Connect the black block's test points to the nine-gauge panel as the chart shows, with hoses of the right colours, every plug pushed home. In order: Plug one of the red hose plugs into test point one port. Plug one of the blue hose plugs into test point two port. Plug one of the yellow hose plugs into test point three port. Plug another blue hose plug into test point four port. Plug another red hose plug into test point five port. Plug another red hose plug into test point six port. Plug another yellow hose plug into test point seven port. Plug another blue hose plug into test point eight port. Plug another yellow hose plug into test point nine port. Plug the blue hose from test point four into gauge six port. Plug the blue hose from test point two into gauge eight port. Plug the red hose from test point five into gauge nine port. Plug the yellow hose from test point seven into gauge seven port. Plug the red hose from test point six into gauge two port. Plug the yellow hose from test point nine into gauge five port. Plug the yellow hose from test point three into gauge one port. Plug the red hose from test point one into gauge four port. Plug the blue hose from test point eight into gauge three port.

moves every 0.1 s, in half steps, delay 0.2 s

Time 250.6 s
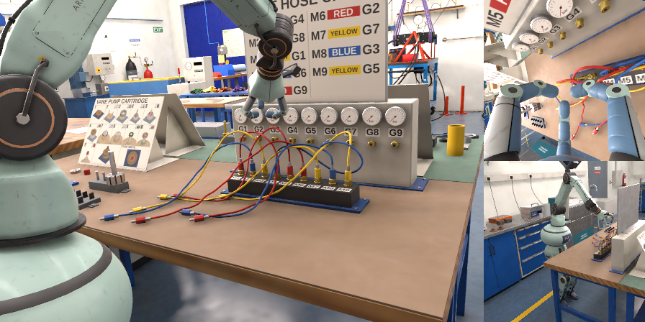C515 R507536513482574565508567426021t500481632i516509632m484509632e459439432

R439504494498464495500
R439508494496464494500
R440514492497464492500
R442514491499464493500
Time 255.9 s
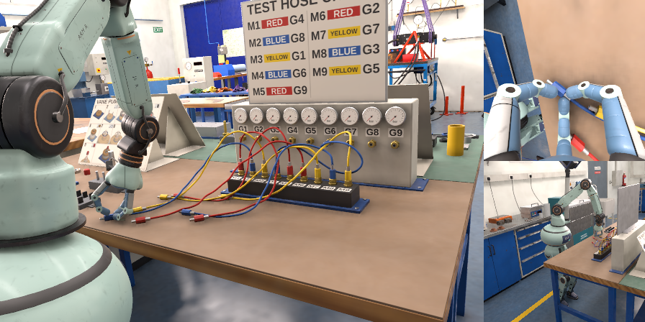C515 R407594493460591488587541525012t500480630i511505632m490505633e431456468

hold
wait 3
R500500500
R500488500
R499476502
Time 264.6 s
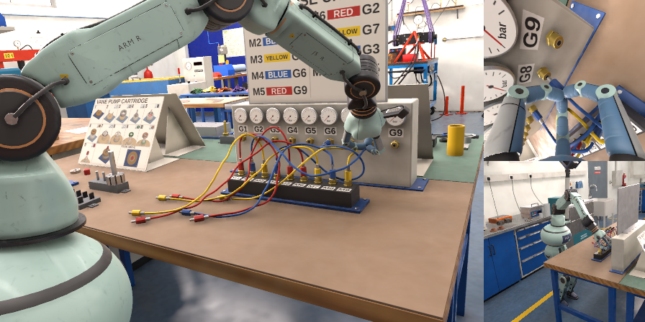C515 R576564501522577559446561441002t500491630i509501634m491501634e492474434

R505502509
hold
hold
hold
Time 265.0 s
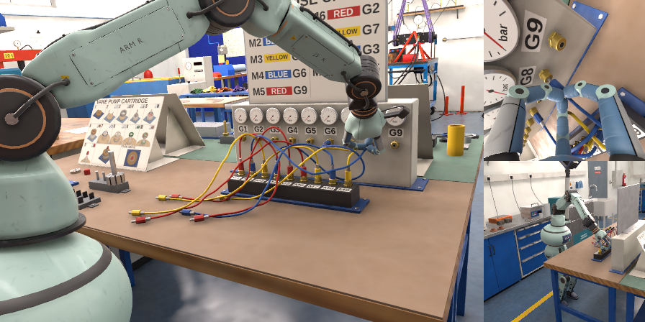C515 R577564502522577559446561441002t500491630i509501634m491501634e492475435

R505498509
R509498513
R510500516
R509500518
R511502518
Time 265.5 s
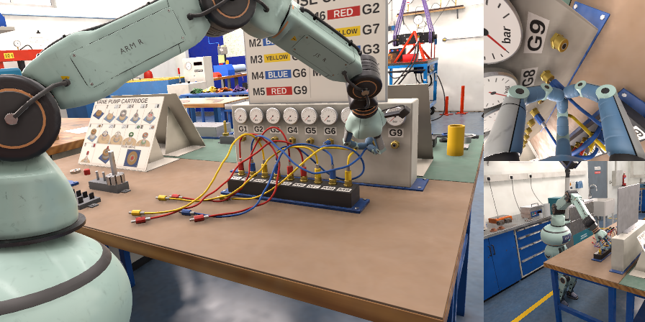C515 R578564503522577559446561441002t500491630i509502634m491502634e493477435

R511502518
R509502518m515494490
R509502515
R504502506
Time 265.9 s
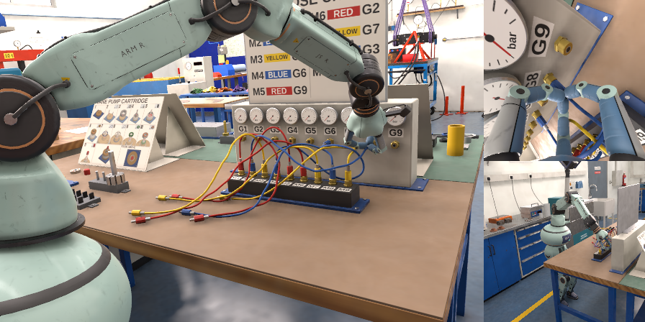C515 R579564505522577559446561441002t500492629i509504634m491504634e493479436

R500502500
R498502499
R500502500
hold
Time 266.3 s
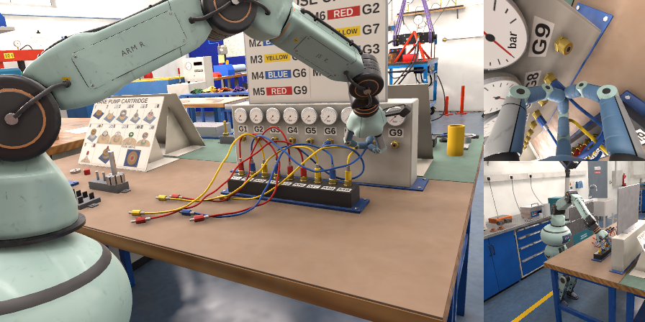C515 R579564504522577560446561441002t500492629i510502634m491502634e493477435

hold
Rt500501500i488496492m513496492
Rt500497501i495501495m505501495
Rt500492503i503505498m496506498
Rt500491503i506507499m493507499
Rt500491503i507508499m493508499
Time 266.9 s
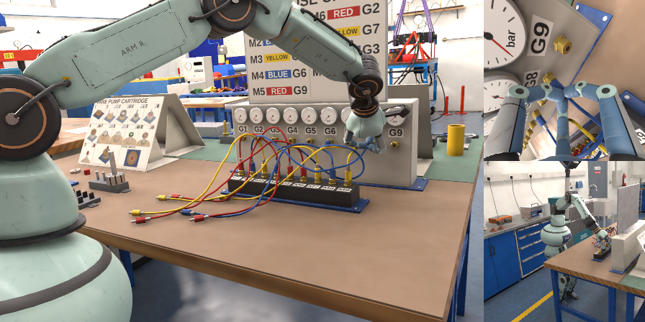C515 R579564504523577560447561441005t500490630i510503633m490503633e493477435

Rt500492503i505505500m494506500
R501502503500498500500t500497501i502502500m496504499
R500500500m497503500
Rt500501500i500499500
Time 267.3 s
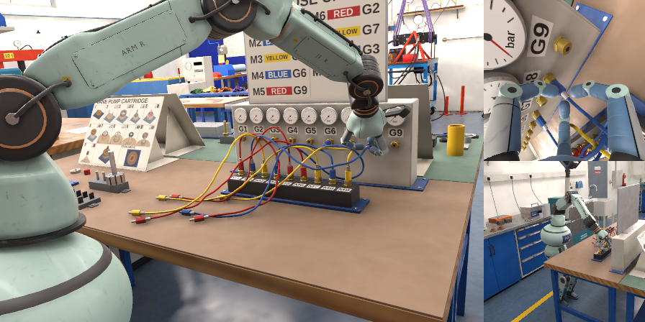C515 R579564505522577560447561441023t500480633i516510632m483510632e493478435

Rm499501501
R498486495t500501500m500500501
R494464484m501500501
R480444476500496500500m502499500
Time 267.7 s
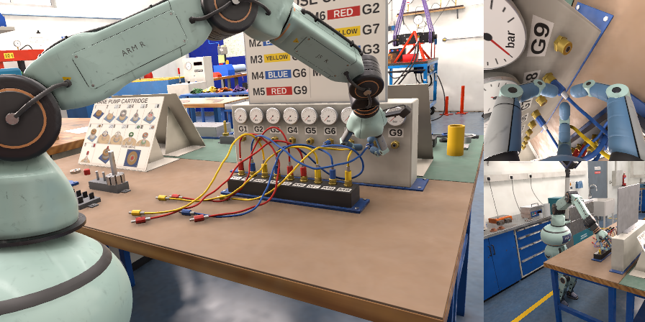C515 R579563504522577560447561441023t500481633i516509632m481511633e493477435

R458432472498488499500
R438432476497480497500m502500500
R420440487495474496500m501500500
R409452497495470496500m501500500
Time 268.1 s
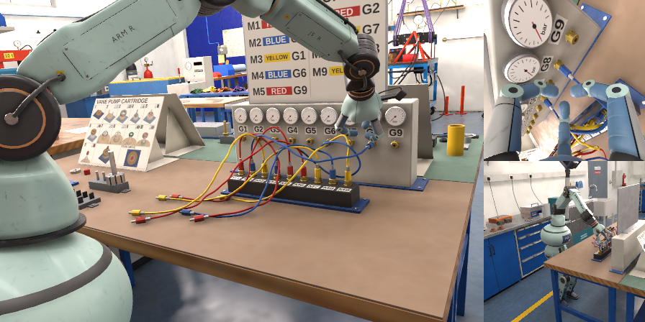C515 R570550499519577561453561437021t500481633i516509632m483510633e486463431

R404460502495468496500
R402464503493466497500m500499500
R400466502493462497500
R402474503494462495500
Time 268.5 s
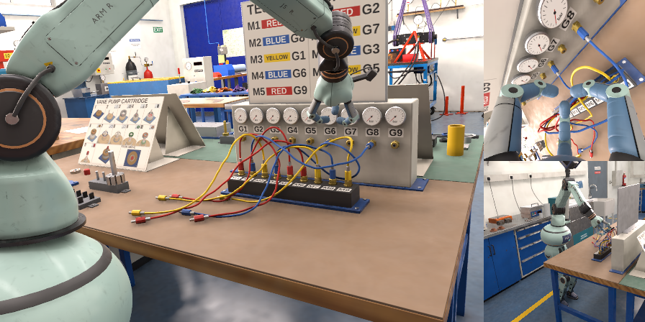C515 R550540499508579561471560426021t500481633i516509632m484510632e475449429

R403484504494462495500
R405494509495462497500
R406502512495462497500
R410510513494462495500
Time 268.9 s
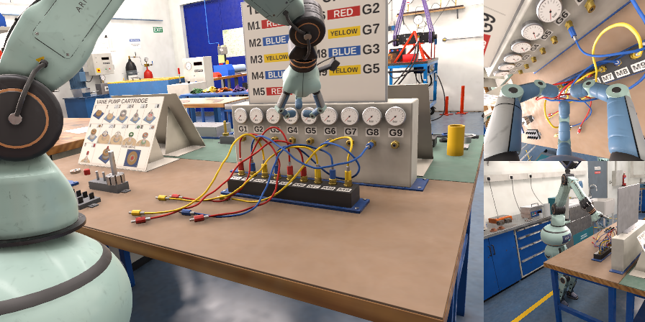C515 R528536499495581558495558419021t500481633i516509632m484509633e465441428

R414516513494464495500
R417524512495464496500
R416532514495464496500
R420540516494464495500
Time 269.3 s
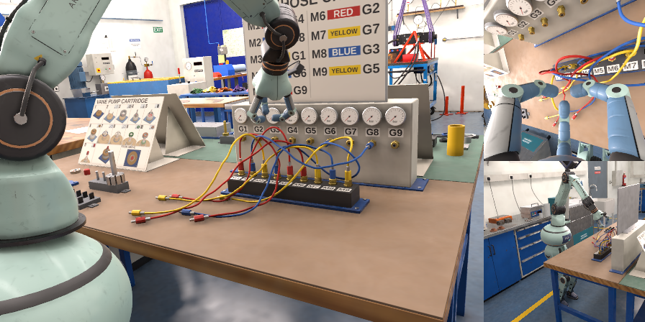C515 R509540502484584552520554419021t500481633i516509632m484509633e459438430

R419546518494464495500
R418548519495464496500
R419548522495464496500
R417550521495464496500
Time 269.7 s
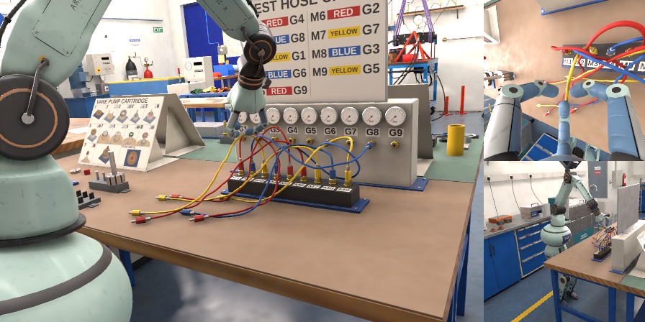C515 R491550506475587543544550425021t500481633i516509632m484509633e456439436

R414552520495464496500
R414554520495466496500
R414558520495468496500
R422562521495472496500
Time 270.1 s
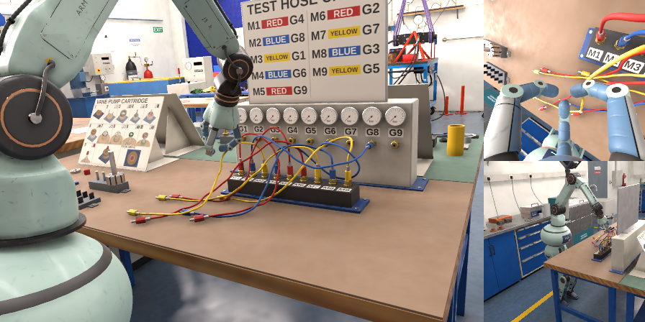C515 R472561510468589531564545438021t500481633i516509632m484509633e454442444

R431566521495476496500
R444562520497482497500
R457554517
R474538512500498500500
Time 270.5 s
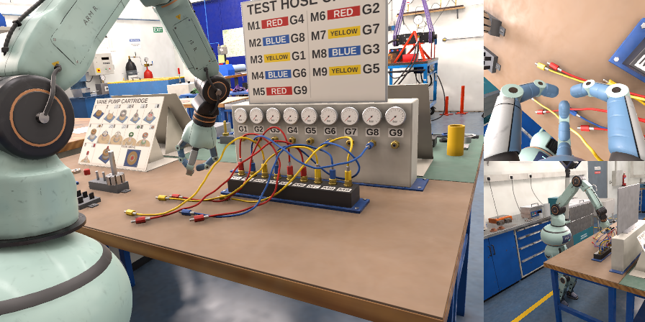C515 R456575514466591522576541450021t500481633i516509632m484509633e451449454

hold
hold
hold
R500500500
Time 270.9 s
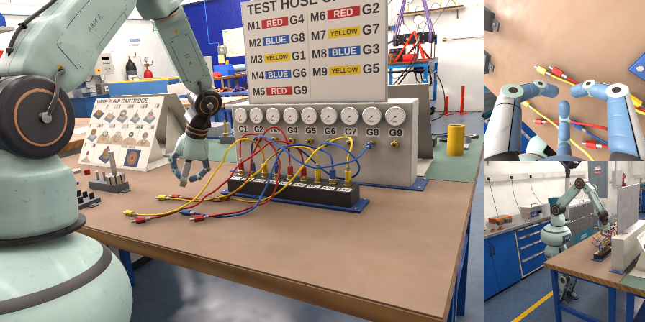C515 R453580516466591522577541450021t500481633i516509632m484509633e451452457

R497502501
R488514508502494501500
R477530516502490501500
R471540520500488500500
R474540519500488500500
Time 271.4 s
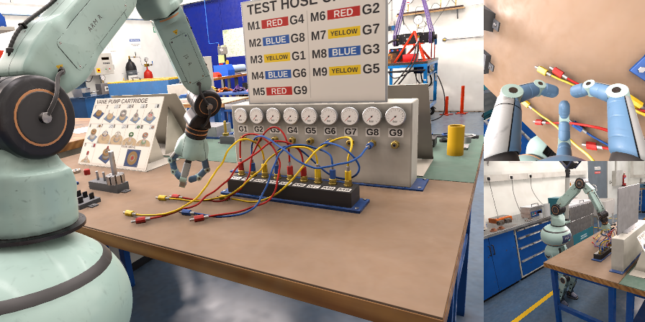C515 R451582517465591521578541453021t500481633i516509632m484509633e451455460

R483536514501492498500
R492530507
R498526504
R500526500
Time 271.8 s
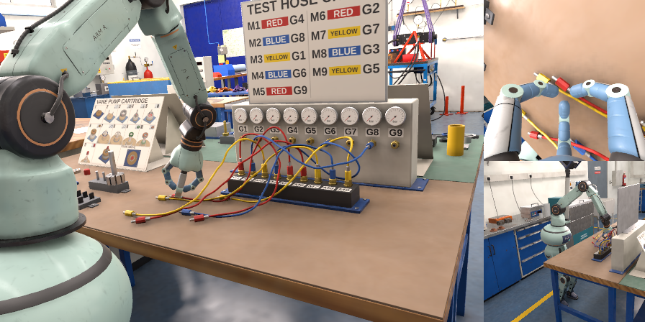C515 R446590520464591519581541459021t500481633i516509632m484509633e450461465

R501516498
R501512498
hold
Rt500502502m500501501
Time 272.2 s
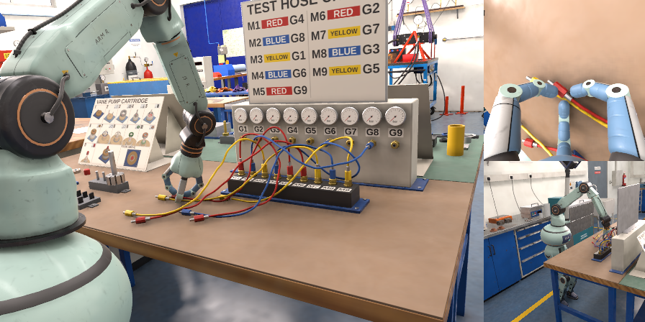C515 R446593521464591519581541459021t500480631i516509632m484508632e451463466

Rt500504502i496498501m504499501
Rt500504501i496498500
Ri496498500m504498500
Ri495497500m504498500
Rm505498500
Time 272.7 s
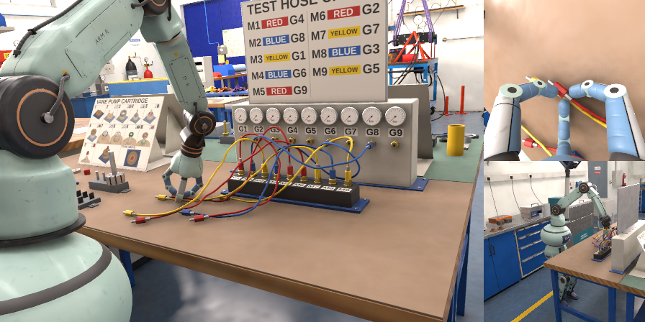C515 R446593521464591519581541459017t500481632i513507633m487507633e451463466

Ri495498500m505498500
Rt500499501i499500499m501500499
Rt500502499i495498496m505498496
Rt500505498i492496494m508496494
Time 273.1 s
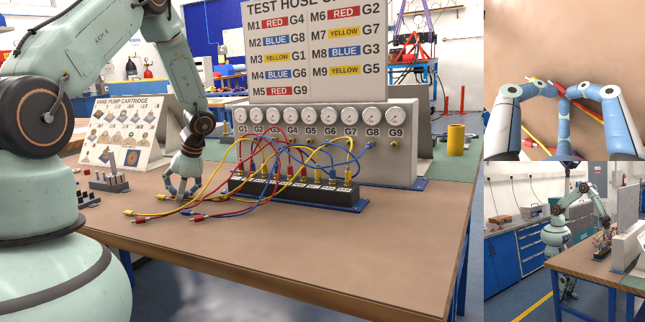C515 R446593521464591519581541459013t500481632i511506634m489506634e451462466

Rt500508498i489494493m511495493
hold
hold
hold
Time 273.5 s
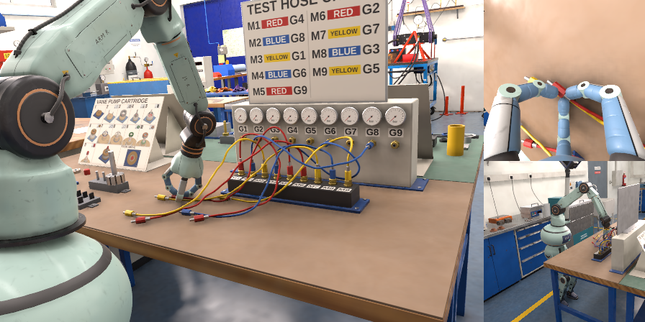C515 R447594521464591519581541459010t500483629i510505633m489505632e451463466

hold
R498506499
R497496501
R497484501
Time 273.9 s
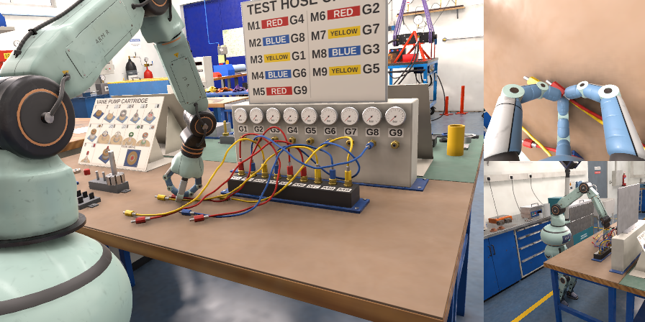C515 R447594521464591519581541459007t500486628i510504633m489504632e451463466

R500470500t500502501i489496492m511496493
R503462499
R501460498
R500462500
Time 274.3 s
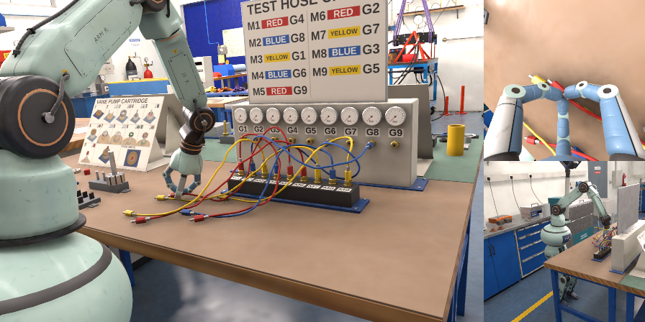C515 R447589521464591519581541459006t500488629i510503633m490503633e450459464

R500476500
hold
hold
R500500500t500499501i490498494m509498494
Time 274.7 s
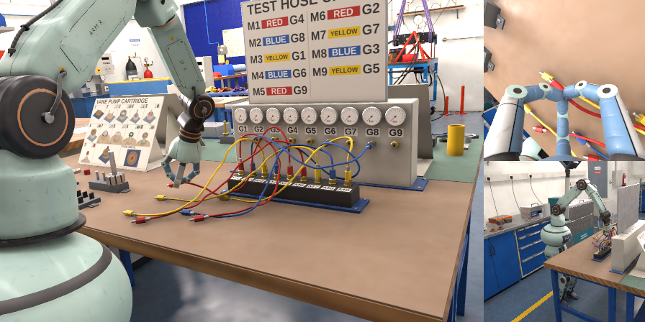C515 R447583520464591519581541459004t500489628i510502633m490502632e448455462

Rt500498502i491499495m508499496
Rt500499502i490498495m509498496
R500478500499502502500m509498495
R504446500501504503500t500500501
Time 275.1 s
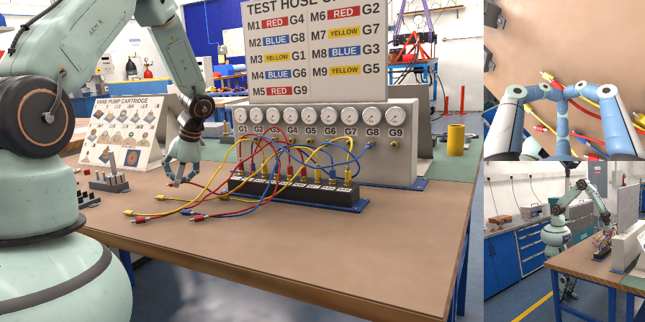C515 R447583520464591519581541459004t500489629i509502633m490502633e448455462

R511420494502510501500t500501501i490498494m510498494
R518404489502518501500
R533400482503524503500i489498494
R547404475504526506500t500501500i488497493m512497493
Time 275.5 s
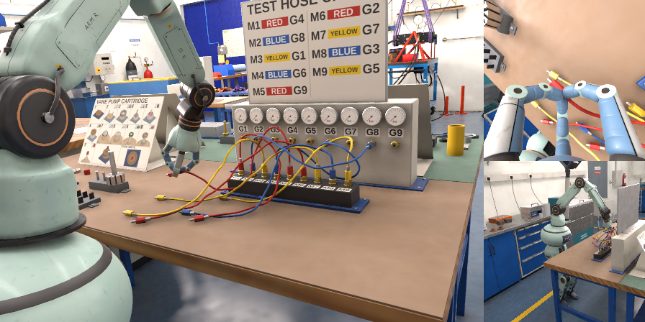C515 R448570520464591522578542454004t500490629i509501634m490502633e446445453

R562416471505526504500t500502499i487496491m513496492
R572428467505528504500t500503499i486496491m514496491
R579440462504530506500
R586448458504532506500
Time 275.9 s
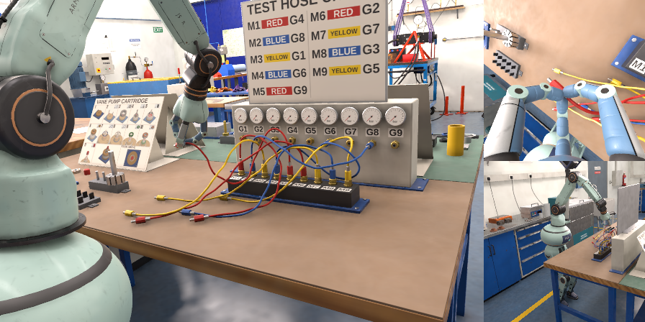C515 R460550515467589532567546441003t500490630i509501634m490501634e445435438

R591454461505532504500
R595460462505532504500t500503499
R597466461505536504500t500501500i487497492m512497493
R599470462505536504500
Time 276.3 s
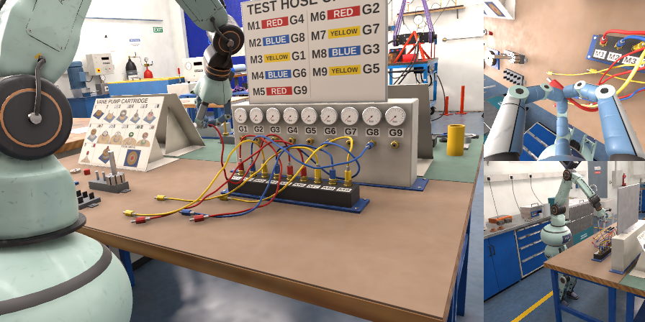C515 R479538506472586543549551429002t500491630i509501635m490501634e448432430

R598476464505536504500t500502499i486496491m513497491
R598484464505536504500t500503498i485496490m514496490
R601494467505536504500
R602504470505536504500
